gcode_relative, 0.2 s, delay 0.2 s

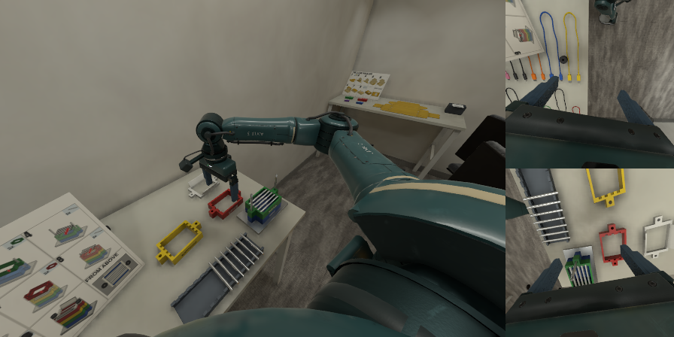R 476 -199 200, 0 -1 -100, 96 27 0, 108. L 131 459 227, 0 0 -100, -100 0 0, 110. Base. Head -36 37. Camera 99 -51 581, 64 -47 -61, -59 -81 0

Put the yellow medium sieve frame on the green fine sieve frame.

T1 G91 G1 X4.8 Y44.2 Z-18.1 A-0.3 B0.2 C0.8 S110.0
